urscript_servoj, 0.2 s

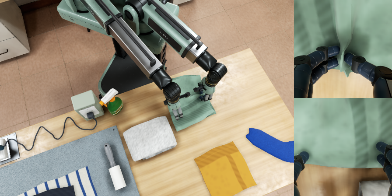R joints -63 84 269 7 -81 18, 335 468 904, -9 10 -99, 71 71 1, 113, tips 0 -67 145, 12 62 147, -12 66 146. L joints 71 81 30 5 -82 -26, 213 578 899, 8 -5 -100, -70 -71 -2, 6, tips 0 10 142, 12 -12 145, -12 -13 145. Torso joints 707. Camera 700 507 2008, -30 -16 -94, -41 91 -2
servoj([-1.1057, 1.4676, 0.269, 0.1292, -1.4164, 0.3058]) # right
rq_move(26) # right
set_thumb([0.000, -0.067, 0.145]) # right
set_index([0.012, 0.062, 0.147]) # right
set_middle([-0.012, 0.066, 0.146]) # right
servoj([1.2378, 1.4062, 0.030, 0.0877, -1.4259, -0.4612]) # left
rq_move(244) # left
set_thumb([0.000, 0.010, 0.142]) # left
set_index([0.012, -0.012, 0.145]) # left
set_middle([-0.012, -0.013, 0.145]) # left
set_torso([0.707])

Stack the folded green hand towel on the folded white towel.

servoj([-1.1054, 1.4891, 0.267, 0.1310, -1.4350, 0.3080]) # right
rq_move(70) # right
set_thumb([0.000, -0.050, 0.148]) # right
set_index([0.012, 0.050, 0.148]) # right
set_middle([-0.012, 0.052, 0.149]) # right
servoj([1.2380, 1.3951, 0.032, 0.0883, -1.4203, -0.4619]) # left
rq_move(255) # left
set_thumb([0.000, -0.004, 0.136]) # left
set_index([0.012, 0.000, 0.140]) # left
set_middle([-0.012, -0.001, 0.140]) # left
